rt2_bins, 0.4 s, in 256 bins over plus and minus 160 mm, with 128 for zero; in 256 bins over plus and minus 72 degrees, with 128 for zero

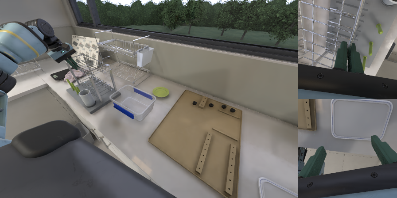R 354 -381 1107, 0 0 -100, 20 -98 0, 90. L 494 699 1077, 28 -6 -96, -94 20 -29, 4. Base. Head 26 43. Camera 172 37 1352, 65 33 -68, 45 -90 0

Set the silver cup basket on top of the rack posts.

0 128 128 128 128 128 128 48 129 126 121 129 131 127 255 128 128 128 128 128
